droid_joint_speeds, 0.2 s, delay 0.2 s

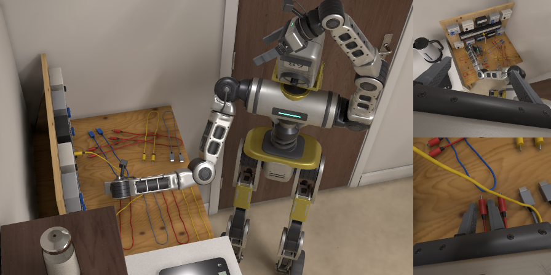R joints 41 4 62 70 -78 -98 92, 281 -560 17, -63 -29 -72, -41 91 -1, 21. L joints 155 0 -85 37 -22 93 -25, 273 -103 735, 4 -75 -67, -99 6 -12, 110. Torso joints 473. Base. Camera 1516 1 1646, -69 -14 -71, -24 97 5

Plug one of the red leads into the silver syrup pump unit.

[0.06, -0.03, -0.06, -0.03, -0.03, -0.04, -0.05, 1.00, 0.00, 0.01, 0.00, 0.01, 0.00, 0.00, 0.00, 0.00, 0.000, 0.000, 0.000, 0.00]
